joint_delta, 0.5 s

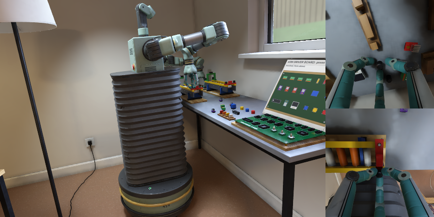R joints 102 15 -108 135 -121 88 32, 316 -42 847, 6 -2 -100, -49 -87 -1, 10, tips 0 -14 146, 11 6 146, -11 6 145. L joints 68 44 -68 53 -139 103 77, 590 447 745, 0 0 -100, -22 97 0, 29, tips 0 23 147, 20 -12 146, -19 -11 147. Torso joints 286. Base. Camera -253 -1479 1093, 23 94 -24, 96 -26 -10

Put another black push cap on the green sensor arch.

R500500500500500500500503t500498500i502501500m498501500 L500500500499500500500483t500491498i491505497m510506497 B500500500
